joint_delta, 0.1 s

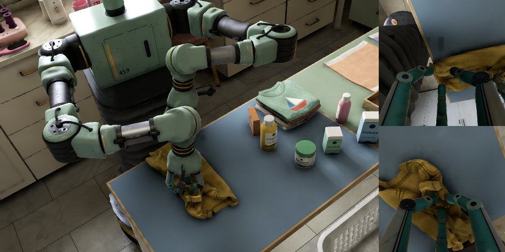R joints 89 13 -89 87 -131 117 4, 515 -32 861, 0 -9 -100, -87 -50 4, 22, tips 0 -19 147, 16 10 147, -16 9 147. L joints 91 28 -83 135 -121 104 98, 332 48 900, 2 -17 -99, 92 38 -5, 37, tips 0 27 146, 23 -13 147, -23 -13 146. Torso joints 276. Base. Camera 1124 -199 1704, -68 23 -70, 43 89 -12

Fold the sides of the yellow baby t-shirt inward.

R504500501500502503499506t500496500i504502500m496502500 L500500500500500500500501t500500500i500500500m500500500 B500500500
